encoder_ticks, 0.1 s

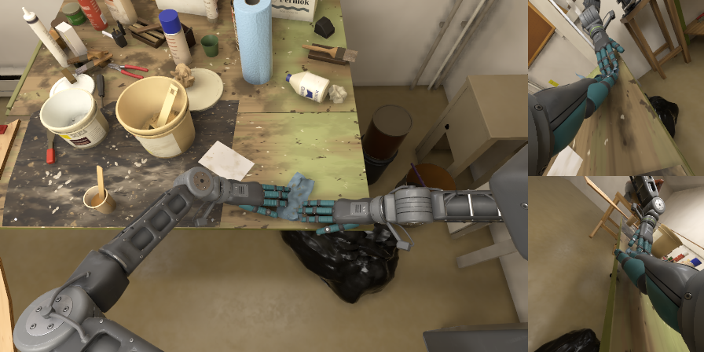R joints 58 44 -93 118 45 -33 9, 393 15 767, 14 16 -98, 25 95 19, 31, tips 56 104 74, 27 144 96, 4 155 99, -18 143 99. L joints 63 64 -88 97 124 -48 -88, 471 223 770, 10 -17 -98, 8 98 -17, 30, tips 56 -104 74, 27 -144 97, 4 -154 101, -17 -142 101. Torso joints 359. Base. Camera 145 215 1587, 46 -3 -89, -13 -99 -4
2710,2546,992,3395,2564,1677,2151,31,56,104,74,27,144,96,4,155,99,-18,143,99,2761,2774,1048,3157,3464,1499,1052,30,56,-104,74,27,-144,97,4,-154,101,-17,-142,101,359,0,0,2048

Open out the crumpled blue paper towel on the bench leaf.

2719,2536,980,3387,2576,1636,2153,16,56,105,74,27,135,105,5,139,115,-18,141,102,2782,2772,1030,3175,3412,1504,1113,13,56,-104,74,26,-140,99,3,-135,118,-18,-145,96,358,0,0,2048
